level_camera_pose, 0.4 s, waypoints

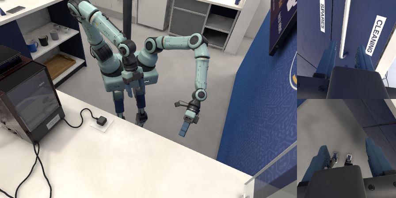R -10 674 692, 23 93 -29, -78 0 -62, 66. L 240 821 547, -38 58 -72, -29 -82 -50, 36. Camera 1728, 6 72 69, 100 -8 0
R498669423523593471422500438066 L560705387462558428471418450036

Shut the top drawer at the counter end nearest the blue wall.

L560705387461558428471418450036
